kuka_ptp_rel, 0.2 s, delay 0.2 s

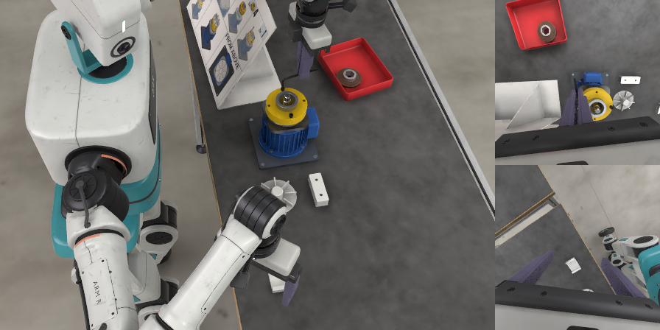R joints 105 82 -78 123 -72 111 -11, 320 -360 229, 0 0 -100, -83 55 0, 116. L joints 105 37 -93 92 -77 96 -109, 485 175 195, 0 0 -100, 27 -96 0, 4. Torso joints 387. Base. Camera 256 -760 1212, 6 55 -83, 100 -9 1

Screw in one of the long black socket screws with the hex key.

L: PTP_REL {A1 -0.22, A2 0.00, A3 0.24, A4 -0.32, A5 0.03, A6 -0.06, A7 -1.11}
L: GRIP(0.3)
